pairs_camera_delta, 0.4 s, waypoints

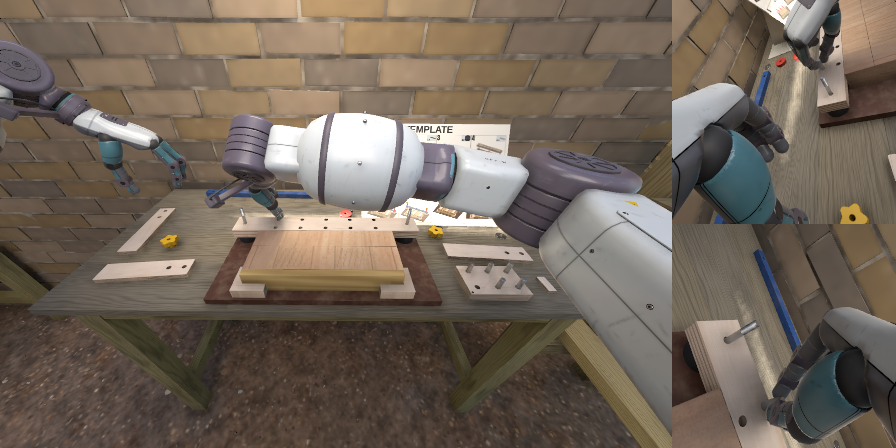R -155 -38 594, 26 58 77, -56 -56 61, 0, tips 26 45 153, 28 69 154, 9 56 78. L -444 -101 551, 0 80 60, -90 26 -35, 68, tips 21 -14 153, 29 -102 155, 6 -102 155. Camera 425, 0 -80 -60

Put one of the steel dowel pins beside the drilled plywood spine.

R: position x=+0 y=+1 z=+1 rotation rx=+0.0 ry=+0.0 rz=+0.0 thumb thumb_x=+0 thumb_y=-1 thumb_z=+0 index index_x=+1 index_y=+2 index_z=+0 middle middle_x=+0 middle_y=+0 middle_z=+0 | L: position x=+0 y=+0 z=+0 grip=-1 thumb thumb_x=+0 thumb_y=+1 thumb_z=+0 middle middle_x=+0 middle_y=+0 middle_z=+0
